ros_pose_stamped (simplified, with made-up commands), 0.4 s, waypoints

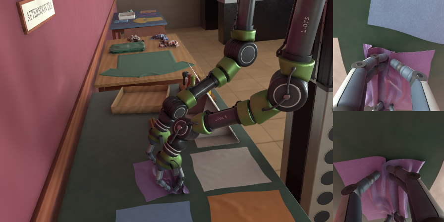R 460 -110 18, -2 0 -100, -100 -9 2, 16, tips 0 -28 146, 12 3 147, -12 8 147. L 444 67 18, -2 0 -100, 100 9 -2, 7, tips 0 13 145, 12 -11 147, -12 -11 147. Base. Camera 513 968 743, -7 -90 -42, -99 11 -7
right_pose: {position: {x: 0.4598, y: -0.1095, z: 0.0182}, orientation: {x: 0.740, y: -0.673, z: -0.007, w: 0.006}}
right_gripper: {position: 0.0160}
right_thumb: {thumb_x: 0.0000, thumb_y: -0.0277, thumb_z: 0.1456}
right_index: {index_x: 0.0115, index_y: 0.0031, index_z: 0.1468}
right_middle: {middle_x: -0.0115, middle_y: 0.0076, middle_z: 0.1473}
left_pose: {position: {x: 0.4440, y: 0.0670, z: 0.0176}, orientation: {x: -0.674, y: -0.739, z: 0.008, w: 0.007}}
left_gripper: {position: 0.0067}
left_thumb: {thumb_x: 0.0000, thumb_y: 0.0128, thumb_z: 0.1455}
left_index: {index_x: 0.0115, index_y: -0.0108, index_z: 0.1471}
left_middle: {middle_x: -0.0115, middle_y: -0.0112, middle_z: 0.1465}
base: {forward: 0.0000, left: 0.0000, turn_left: 0.000}

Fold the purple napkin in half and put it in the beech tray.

right_pose: {position: {x: 0.4611, y: -0.1098, z: 0.0159}, orientation: {x: 0.739, y: -0.673, z: -0.005, w: 0.007}}
right_gripper: {position: 0.0004}
right_thumb: {thumb_x: 0.0000, thumb_y: -0.0184, thumb_z: 0.1434}
right_index: {index_x: 0.0115, index_y: -0.0017, index_z: 0.1436}
right_middle: {middle_x: -0.0115, middle_y: -0.0003, middle_z: 0.1441}
left_pose: {position: {x: 0.4451, y: 0.0672, z: 0.0161}, orientation: {x: -0.674, y: -0.739, z: 0.007, w: 0.006}}
left_gripper: {position: 0.0006}
left_thumb: {thumb_x: 0.0000, thumb_y: 0.0044, thumb_z: 0.1457}
left_index: {index_x: 0.0115, index_y: -0.0104, index_z: 0.1469}
left_middle: {middle_x: -0.0115, middle_y: -0.0110, middle_z: 0.1464}
base: {forward: 0.0002, left: 0.0000, turn_left: 0.000}
